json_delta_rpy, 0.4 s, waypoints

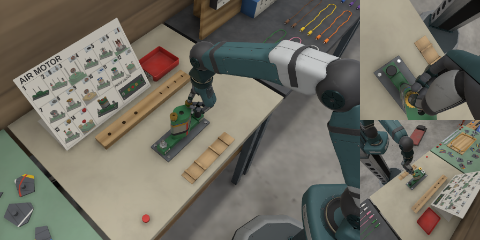R 452 -395 168, 51 -32 -80, -67 42 -61, 4, tips 15 40 123, 20 59 125, 4 58 125. Base. Camera 514 238 964, -2 -58 -82, -100 3 0

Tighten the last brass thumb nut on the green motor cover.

{"arm": {"position": {"x": 1.7, "y": -1.2, "z": 0.4}, "rotation": {"roll": 0.1, "pitch": 0.0, "yaw": -1.1}, "grip": 0.03, "index": {"index_x": 0.8, "index_y": -0.3, "index_z": -0.4}}}
